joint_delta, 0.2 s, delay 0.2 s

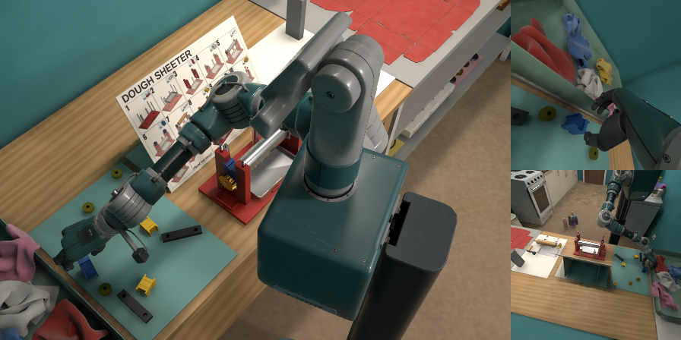R joints 60 24 -96 89 19 -38 33, 570 72 87, 36 -7 -93, 53 84 14, 45, tips 15 17 124, 24 77 125, 6 77 126, -10 40 66, -21 39 60. Torso joints 843. Base. Camera -39 460 1220, 25 -55 -80, -91 -41 0

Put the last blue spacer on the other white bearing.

R486495502485486509502499t500501500i500500500r500500499l500500500 B500500500
